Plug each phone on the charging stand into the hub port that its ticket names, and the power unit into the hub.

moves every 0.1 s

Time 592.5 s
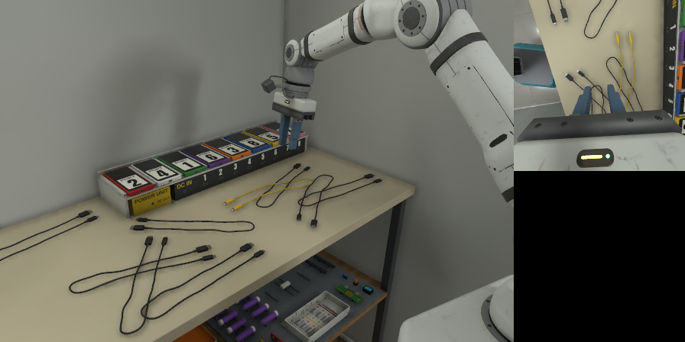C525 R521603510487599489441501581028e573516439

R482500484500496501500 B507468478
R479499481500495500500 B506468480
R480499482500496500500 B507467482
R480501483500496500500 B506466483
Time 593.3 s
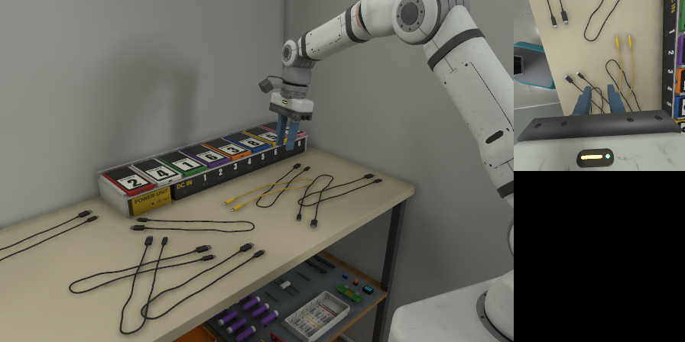C525 R518603509487599489439501579028e572515440

R488500488500497500500 B505464489
R489499488 B505463488
R492499492500498500500 B505463490
R491501493500498500500 B504463493
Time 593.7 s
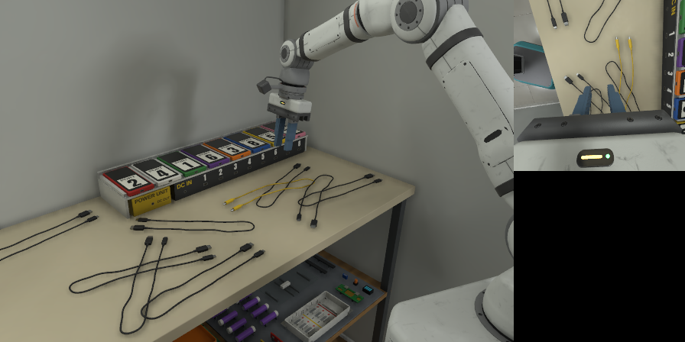C525 R517603508487599489439501579028e572514440

R492499492500498500500 B504462493
R494498493 B504462494
R497500496500499500500 B503462494
R497500497500499500500
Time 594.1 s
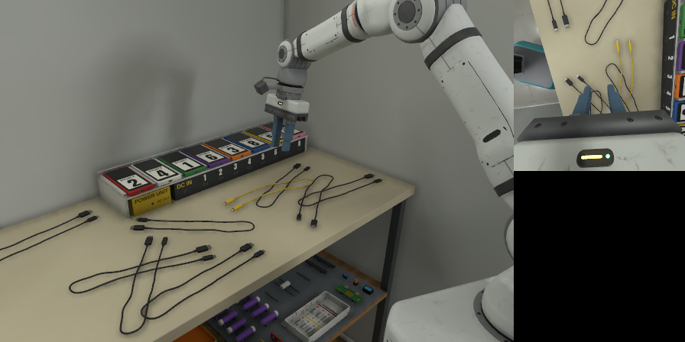C525 R516603507487599489438501578028e571514439

R497499496
R497499497500499500500 B504462497
R499501497 B505461499
R501500497 B507461503
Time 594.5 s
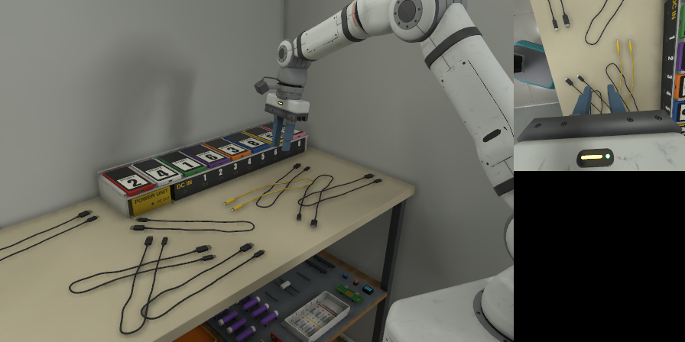C525 R516603507487599489438501578028e571514440

R501500494 B508461508
R499499493 B509461514
R498500490500499500500 B510461520
R499499489 B511461523
